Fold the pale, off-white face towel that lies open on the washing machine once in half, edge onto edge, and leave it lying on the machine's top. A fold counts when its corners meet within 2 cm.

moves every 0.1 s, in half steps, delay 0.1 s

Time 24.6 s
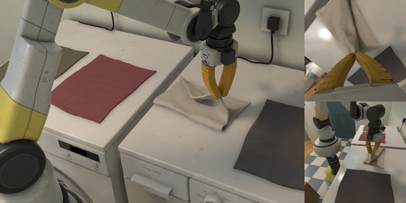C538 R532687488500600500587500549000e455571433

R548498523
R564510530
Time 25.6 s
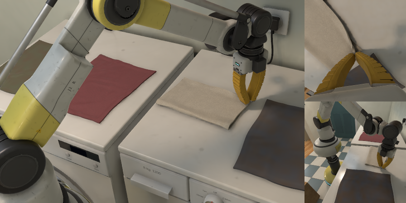C538 R554703499500600499587500549000e474590445

hold
R500500500
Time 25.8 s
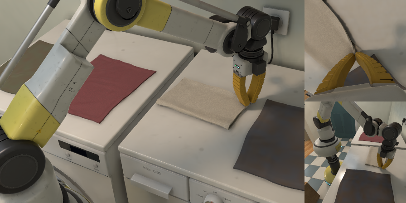C538 R554704499500600500587500549000e475591445

hold
R500500500500500500536
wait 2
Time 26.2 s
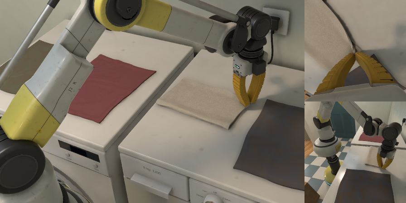C538 R554704499500600500587500549000e474591445

hold
hold
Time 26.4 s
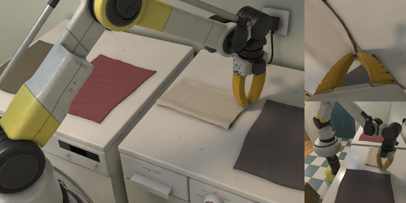C538 R554704499500600500587500549024e474591445

hold
R499496498
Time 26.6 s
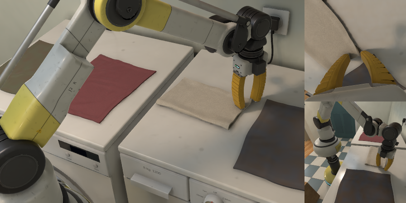C538 R554704499500600500587500549037e474591445

R494474497
R483450494
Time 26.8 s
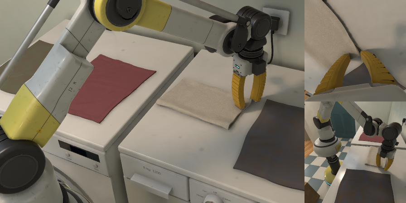C538 R554704499500600500587500549037e474590445

R459436484
R438434476500500500540
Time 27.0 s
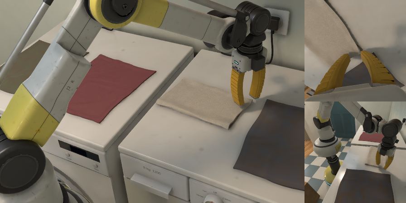C538 R552697498500600500587500549037e469584442

R426440471500500500540
R418448469500500500540
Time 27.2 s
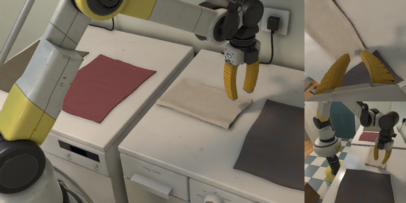C538 R544690495501600500587500549037e462577438

R414456466501500502540
R413460465499500503540
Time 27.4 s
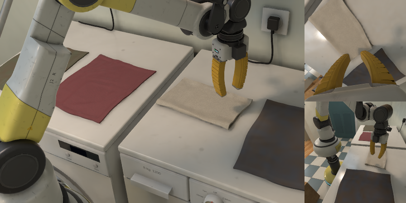C538 R535684492501600500587499549037e454570433

R414464466499500503540
R411466466498500501540
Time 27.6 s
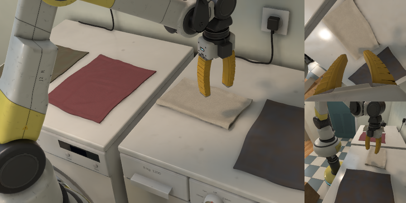C538 R528681489501600500587499549068e450568431

R408468465498500501534
R408470465
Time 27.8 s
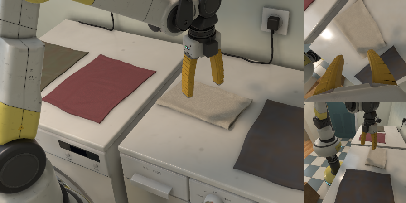C538 R516676484501600500587499549077e438562423

R411470466
R414470466
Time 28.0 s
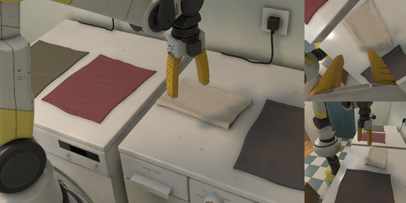C538 R506673481501600500587499549094e429559417

R429476472
R450484480
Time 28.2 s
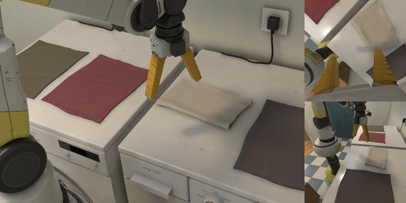C538 R499671478501600500587499549111e425558414

R471492489
R485496495
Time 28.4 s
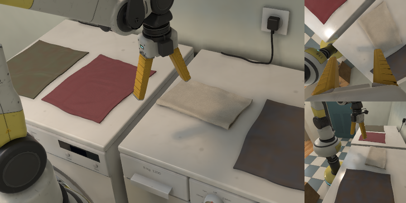C538 R492668475501600500587499549111e419557408

R495498499
hold
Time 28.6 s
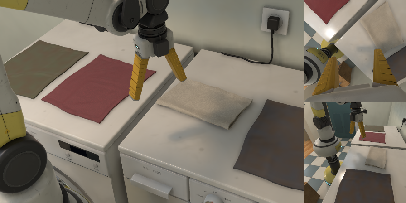C538 R491668475501600500587499549111e419557408

hold
R525508504500500500460
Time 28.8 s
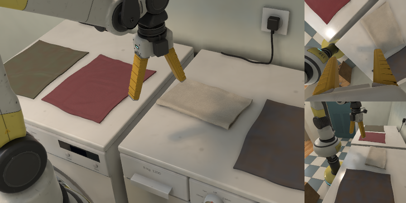C538 R491668475500600500587500549111e419557408

R551518508500500500460
R569528511501500502460
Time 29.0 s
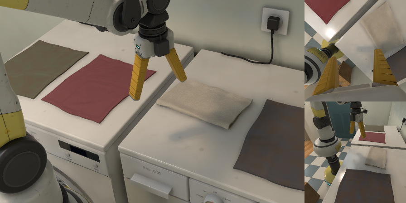C538 R494669475500600500587500549111e423558412

R578534515
R587542519
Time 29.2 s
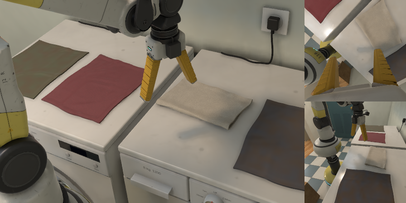C538 R502673477499600500587501549110e430559417

R592548523499500498460
R592552528499500498460
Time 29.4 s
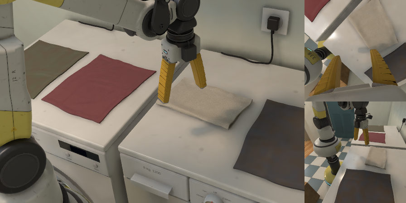C538 R512677479499600500587501549072e439562423

R590556529501500497460
R587558531501500497460
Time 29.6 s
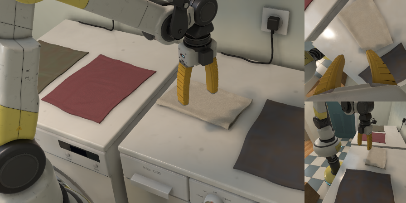C538 R522683482499600500587501549071e449567429

R584558535501500497460
R585560539501500497460
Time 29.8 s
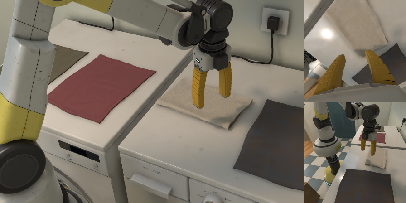C538 R529688484499600500587501549057e453569432

R581556541501500497467
R575548542
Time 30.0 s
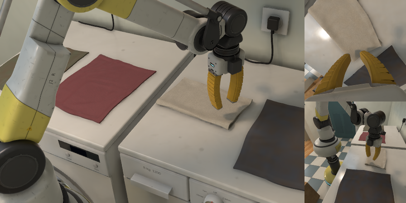C538 R540696490499600500587501549032e466580439

R566540543
R556526542
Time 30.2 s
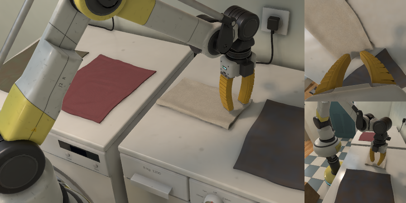C538 R546700493499600500587501549030e469583441

R544512537
R532506528
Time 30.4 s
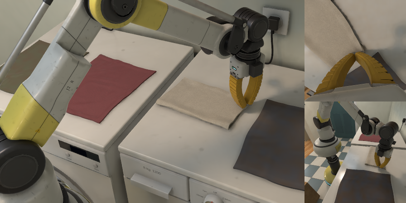C538 R554704499499600500587501549000e475591445

R523506519
R510504510
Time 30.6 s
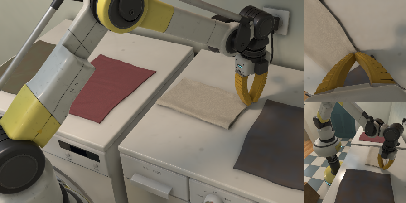C538 R557705501500600500587500549000e477594447

hold
hold
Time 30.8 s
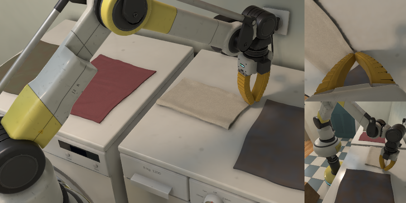C538 R558705502500600500587500549000e477594447

hold
R494472497
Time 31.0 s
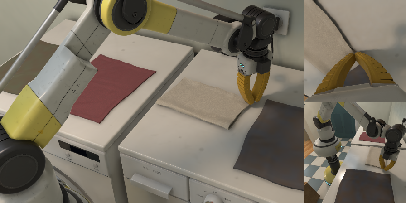C538 R558705502500600500587500549000e477594447

R486442492
R466428480
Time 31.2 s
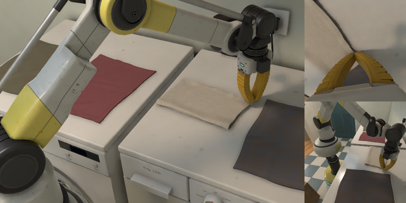C538 R557701502500600500587500549000e474590445

R446430471500500500540
R431436461500500500540
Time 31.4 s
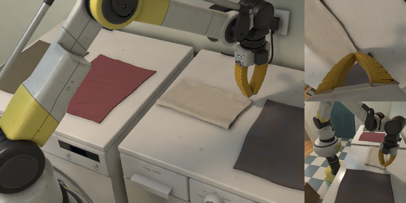C538 R553693499500600500587499549000e468583441

R424446456498500501540
R420454453498500501540
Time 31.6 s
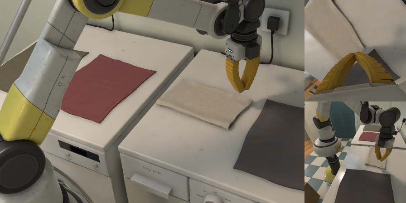C538 R547688496501600501587499549000e465579439

R416460454499500503540
R416462454499500503540
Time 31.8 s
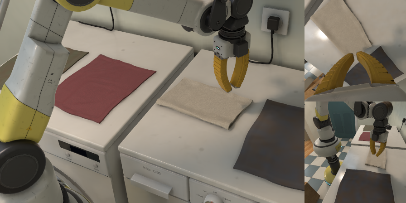C538 R536681490501600500587499549034e453569432

R421466455498500501540
R434472462498500501540
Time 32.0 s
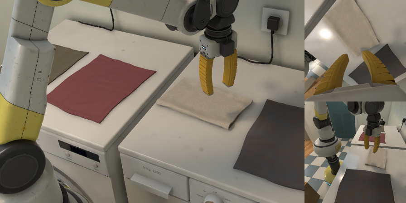C538 R527677485501600500587499549069e445565426

R451478471499500503531
R472488484
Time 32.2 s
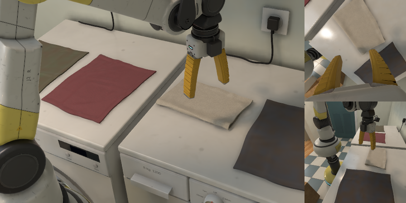C538 R521675481501600500587499549096e442563424

R486494492
hold
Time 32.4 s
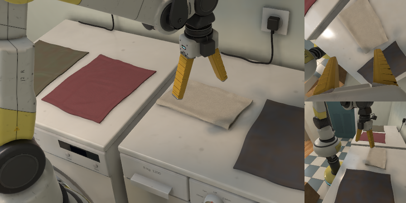C538 R518673479501600500587499549111e439562422

hold
hold
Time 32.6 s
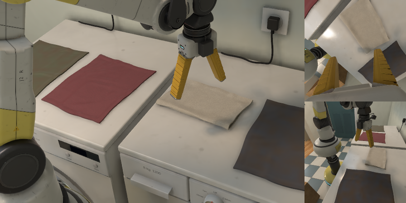C538 R517673479500600500587500549111e438562421

hold
hold
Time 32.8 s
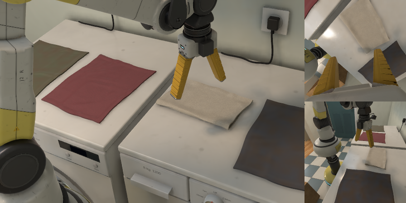C538 R517673479500600500587500549111e438562422

R500500500
hold
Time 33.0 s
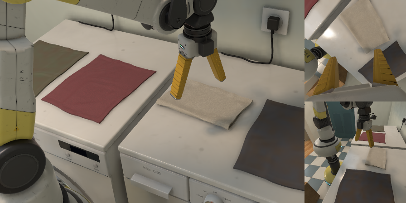C538 R517673479500600500587500549111e438562422

hold
hold
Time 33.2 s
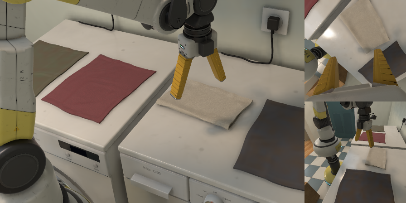C538 R517673479500600500587500549111e438562422

hold
hold
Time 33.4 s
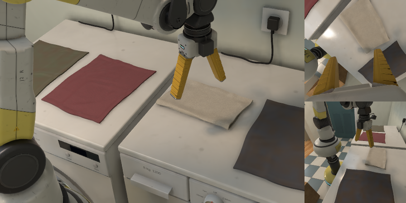C538 R517673479500600500587500549111e438562422

done
